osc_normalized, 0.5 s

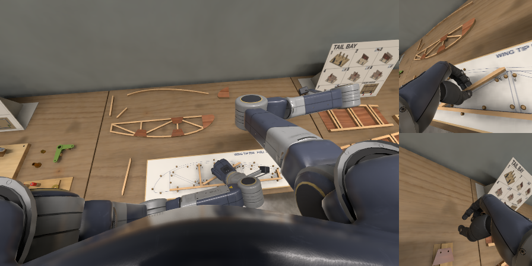R 467 -523 152, 0 0 -100, 91 -42 0, 6, tips 15 32 124, 16 62 126, 6 44 75, -10 40 66, -21 39 60. L 226 -126 46, -3 1 -100, -91 -41 3, 4, tips 15 -38 125, 24 -56 125, 6 -57 125, -10 -43 56, -22 -42 51. Base. Head -6 63. Camera 96 -8 717, 45 -4 -89, -10 -100 0

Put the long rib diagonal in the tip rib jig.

[0.000, 0.000, 0.000, 0.000, 0.000, 0.000, 0.87, 0.000, 0.000, 0.000, 0.000, 0.000, 0.000, 0.000, 0.000, 0.000, 0.000, 0.000, 0.000, 0.000, 0.000, 0.000, -0.003, 0.003, -0.049, -0.014, -0.011, 0.000, 1.00, -0.007, 0.008, -0.001, 0.000, 0.000, 0.000, -0.002, 0.010, -0.003, 0.000, 0.000, 0.000, 0.000, 0.000, 0.000, 0.000, 0.000, 0.000, 0.000, 0.000]
